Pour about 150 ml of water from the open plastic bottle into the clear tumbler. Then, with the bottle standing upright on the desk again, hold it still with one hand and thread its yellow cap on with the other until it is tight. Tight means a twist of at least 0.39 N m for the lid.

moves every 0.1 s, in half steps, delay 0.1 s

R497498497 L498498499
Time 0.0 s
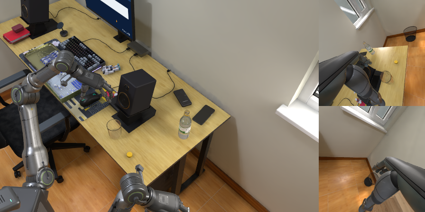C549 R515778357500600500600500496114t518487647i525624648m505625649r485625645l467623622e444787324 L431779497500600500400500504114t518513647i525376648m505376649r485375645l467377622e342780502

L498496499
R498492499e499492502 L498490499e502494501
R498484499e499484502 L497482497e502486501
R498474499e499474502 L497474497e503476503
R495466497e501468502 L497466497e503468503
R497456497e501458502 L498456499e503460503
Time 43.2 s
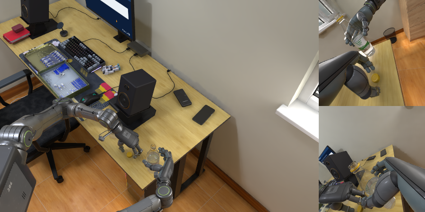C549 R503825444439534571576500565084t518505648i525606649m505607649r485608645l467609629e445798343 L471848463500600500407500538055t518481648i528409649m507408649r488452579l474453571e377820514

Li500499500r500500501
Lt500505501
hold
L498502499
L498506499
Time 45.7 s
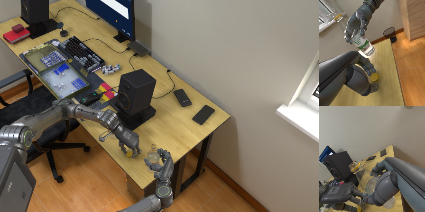C549 R503825444439534572576500565061t518515648i525594649m505595649r485596645l469599632e445798343 L471850463500600500407501538030t518469648i528421649m507421649r488452579l475453571e377821513

Ri500495500m500495500r500495500 Lt500500499i500500499m500505500
Ri501500500m500495500r500495500l499507498 Li500499500m500505500
Rt500502500i501500500m499500500r499500500 Lt501490498i499505499m500503499r500500499
Rt501518499i500493499m500497499r500499500 Lt502475493i498512497m499508496r500500497l500500497
Rt502533495i499485497m500494498r500497499l499500500 L497498497501500502500r500500496
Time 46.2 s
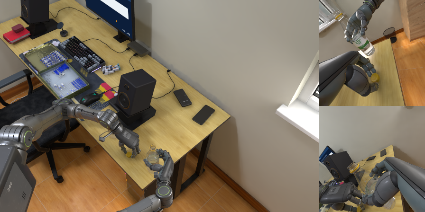C549 R503825444439534572576500565060t518512648i525590649m505589649r485590645l468606630e445798343 L471850463500600500407501538026t518468648i528423649m508426650r488452579l475453571e377821513

Rt503541491i499480496m501489497r501494499 Lt502474492i498514496m499510495l501500497
Rt502538491 Lt503473491i498516495m500511495r500500497l501499497
Rt502538491i499477495m500486497l500501500 Lr500500497l501499497
Rt501537491r500494499 Lr500500497l500499497
Lr500499497l500500497
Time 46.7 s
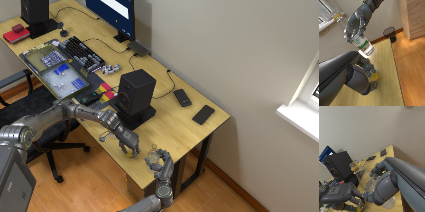C549 R503825444439534572576500565052t519519648i525588649m505590649r485590645l467604631e445798343 L471850463500600500407500538022t518465648i528423649m507427648r488452574l475452566e377822513

Rt501537490r500494499 L498484499r500499497l500499497
L498462499
L501432498r500499497l500499498
L509406494
L516390490
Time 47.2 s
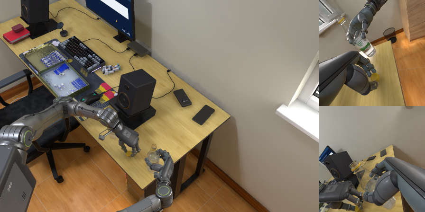C549 R503825444439534572576500565051t519519648i525587649m504589649r485589645l467605630e445798343 L471845463500600500407500538022t518465648i528423649m508427648r488451569l474451562e379817515

L519380487m499510496r500498498l500499499
L521378484
L523378484
L523378484t504470489i497518494m500512495
L523378484t503471490m500511495r499499499
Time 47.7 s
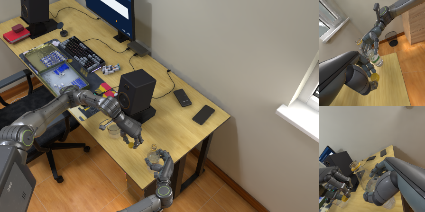C549 R503825444439534572576500565051t519519648i525587649m504589649r485589645l467605630e445798343 L475820460500600500407500538021t518465648i528423649m507427648r488449567l474450560e392800520

L530382480500498500500t503474491i498516495m500510496
L542390472t503472490i498517494
L562412461500496500500t504468488i497519493m500512494
Rt500537490 L582436449502494499500t504465486i496521492m499514493
L588464443502490499500t505463485m499515493
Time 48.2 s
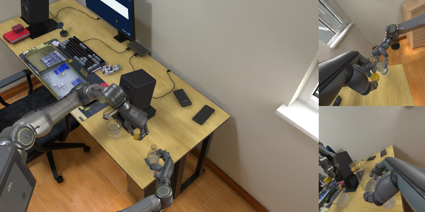C549 R503825444439534572576500565051t519519648i525587649m504589649r485590645l467605630e445798343 L484796455500600500407500536021t517464648i529423649m507427648r488449566l474450560e412792514

L585482444502484499500
L567498455502480499500i497522492
L546506469502476499500
L530512480502476499500
L519512487501478498500
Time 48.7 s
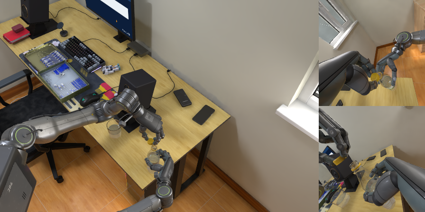C549 R503825444439534572576500565051t519519648i525587649m504589649r485589645l467605630e445798343 L500791445499600500403499525021t517464648i529423649m507428648r488449566l474450560e436800491

L512510491501484498500
Lt505466487i496520493m500512495
L501502496t504474491i497517495m500509497
hold
Lm500509496
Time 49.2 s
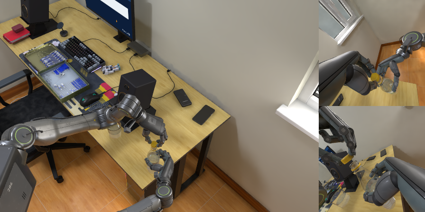C549 R503825444439534572576500565051t518519648i525587649m504589649r485589645l467605630e445798343 L504793444500600500401500515021t517464648i528423649m507428648r488449566l474450560e439804485

Rt499537490m501487496
L498500499
L499504498
L499508498
L499510498
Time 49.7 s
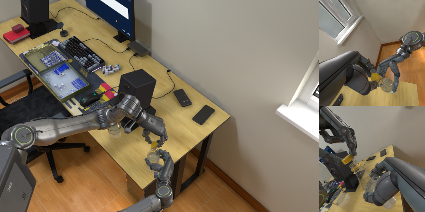C549 R503825444439534572576500565051t518519648i525587649m505589649r485589645l467605630e445798343 L504794444500600500401500515021t517464648i529423650m507427649r488449566l474450560e439804485

L499510498
L499510498
L499512498
L498512499t505475492
L498512499
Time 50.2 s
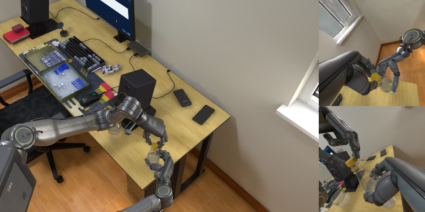C549 R503825444439534572576500565051t518519648i525587649m505589649r485589645l467605630e445798343 L504797444500600500401500515021t517464648i529423650m507427649r488449566l474450560e438807485

L498496499t505471490i496520493m500511495
hold
hold
hold
hold
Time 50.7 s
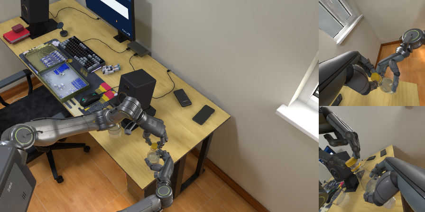C549 R503825444439534572576500565051t518519648i525587649m505588649r485589645l467605630e445798343 L504797444500600500401500515021t518464648i528423650m508428648r488449566l474450560e438807485

hold
Lt504475492i497518494m499508497
L497498497
L495498497
L495500497
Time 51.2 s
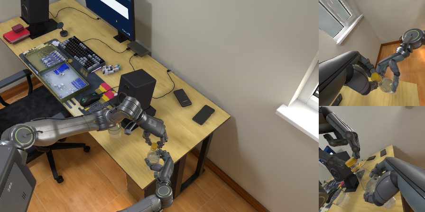C549 R503825444439534572576500565051t518519648i525587649m505588649r485589645l467605630e445798343 L504797444500600500401500515021t519464648i528423650m507428648r488449566l474450560e438807485

L498504499
L498506499
L498508499498500501500
L498508499
L498506499t502474492
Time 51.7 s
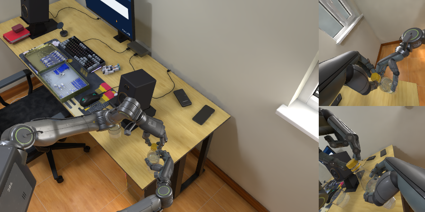C549 R503825444439534572576500565051t518519648i525587649m505588649r485589645l467605630e445798343 L504798444500600500401500515021t519465648i528423650m507428648r488449566l474450560e438808485

Lt502472490i498519493m500508496
R495496495 L499498498t503467487i497522492m500510495
Lt504465486i497522492m500511495
Lt504465486
hold
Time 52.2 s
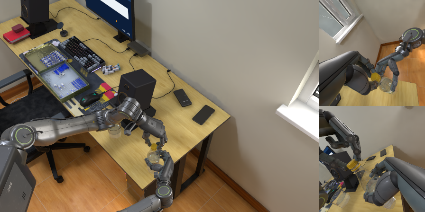C549 R503825444439534572576500565051t518519648i525587649m505588649r485589645l467605630e445798343 L504798444500600499401500515021t518465648i528423649m507429648r488449566l474450560e437808485

hold
hold
L497498497502522499500t503468488m500510496
L499498496502548499500t502475492i497518494m500506498
L501500498502574499500t502473490i497519493m500507497
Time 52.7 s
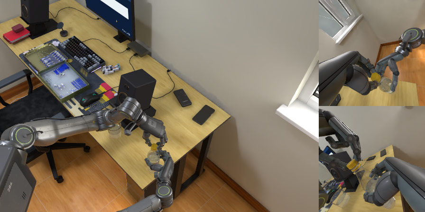C549 R503825444439534572576500565051t518519648i525586649m505588649r485589645l467605630e445798343 L504798444500600500402500517021t518464648i528423649m507429648r488449566l474450560e437808486

L501500498500590500500t503469488i497521492m499509496
L501500498500598500500t504465486i497523491m499511495
L501498496498600501500t504464485m499512495
L501498496498602501500
L500498494498600501500
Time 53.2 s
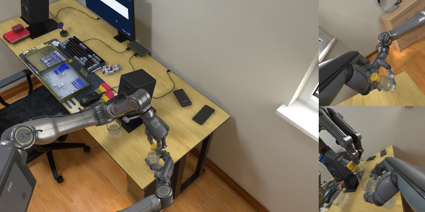C549 R503825444439534572576500565051t518518648i525586649m505588649r485589644l467605630e445798343 L504799443500600501432499573020t517464648i528423649m507429648r488449566l474450560e436802490

L500498494498590501500
L500498494500574500500
L499498496500548500500
hold
hold
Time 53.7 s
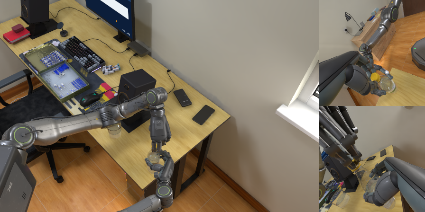C549 R503825444439534572576500565051t518518648i525586649m505588649r485589644l467605630e445798343 L505799442500600500488500599020t517464647i528423649m506429648r488449566l474450560e445798482

Lt504471490i497521493m501508497
Lt504475492i497519494m501506498
Lt503481494i498514495m500505498
Lt501493498i499505499m499502499
Lt500499500i500499500m499500500
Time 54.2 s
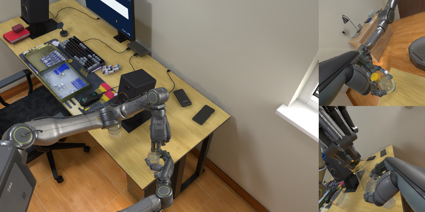C549 R503825444439534572576500565051t518518648i525586649m505588649r485589644l467605630e445798343 L505799442500600500491500600021t517465648i528423649m507428649r488449566l474450560e445797482

Lt499500500
Li500499500m500499500
Lt500500499i500499500
Lt500502499i500497499m500497499
Lt501506500i499493500m500491500r500502503l501502502
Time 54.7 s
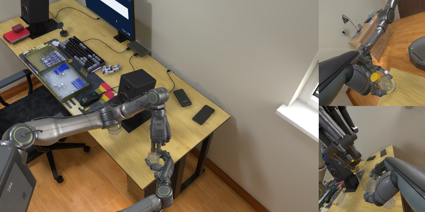C549 R503825444439534572576500565051t518519648i525586649m505588649r485589644l467605630e445798343 L505799442500600500491500600025t517467648i529421649m506427649r488449566l474450560e445797482

Lt501508500i500492500m501486500r500501505l500501504
Lt501505501i500495501m501491501r500502508l501503507
Li500499500l500501505
Li500502500r500500504
L497498497500496500500r500500502l500500502
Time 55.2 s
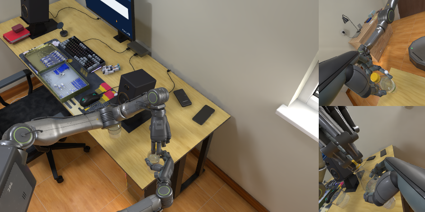C549 R503825444439534572576500565051t518519648i525586649m505588649r485589644l467605630e445798343 L505799443500600500491500600043t518474648i528413650m507414649r488451574l474453567e445798482

L496498499500478500500r500500502l501500502
Rt499538490i499480495m501488497r501494499 L496498499500454500500r500500502
L494496502501428498500r500500502l501500502
L494496500499410498500r500501502
L493498498499400498500l500501501
